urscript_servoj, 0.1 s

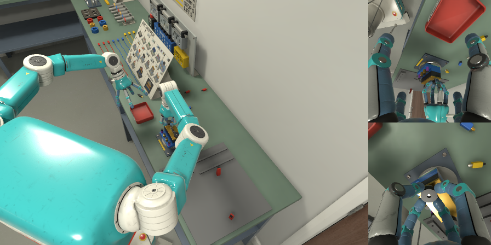R joints 69 12 -57 51 62 -88 163, 552 -69 110, 0 0 -100, -45 -89 0, 23, tips 0 -20 123, 19 0 122, 0 17 121, -18 0 122. L joints 80 37 -87 58 -58 66 61, 567 137 167, -8 -44 -90, 81 49 -32, 126, tips 0 73 123, 73 0 123, 0 -73 123, -73 0 123. Torso joints 580. Base. Camera -145 -409 1057, 59 22 -77, 39 -92 3
servoj([1.1994, 0.2155, -0.9875, 0.8887, 1.0908, -1.5408, 2.8467]) # right
rq_move(208) # right
set_thumb([0.000, -0.020, 0.123]) # right
set_index([0.019, 0.000, 0.122]) # right
set_middle([0.000, 0.017, 0.121]) # right
set_ring([-0.018, 0.000, 0.122]) # right
servoj([1.4008, 0.6468, -1.5122, 1.0060, -1.0046, 1.1435, 1.0595]) # left
rq_move(0) # left
set_thumb([0.000, 0.073, 0.123]) # left
set_index([0.073, 0.000, 0.123]) # left
set_middle([0.000, -0.073, 0.123]) # left
set_ring([-0.073, 0.000, 0.123]) # left
set_torso([0.580])
set_base([0.000, 0.000, 0.0000])

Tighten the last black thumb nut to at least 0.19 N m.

servoj([1.2002, 0.2164, -0.9867, 0.8915, 1.0925, -1.5432, 2.8431]) # right
rq_move(196) # right
set_thumb([0.000, -0.023, 0.123]) # right
set_index([0.022, 0.000, 0.122]) # right
set_middle([0.000, 0.021, 0.121]) # right
set_ring([-0.022, 0.000, 0.122]) # right
servoj([1.4007, 0.6464, -1.5121, 1.0051, -1.0045, 1.1437, 1.0592]) # left
set_base([0.000, 0.000, 0.0003])
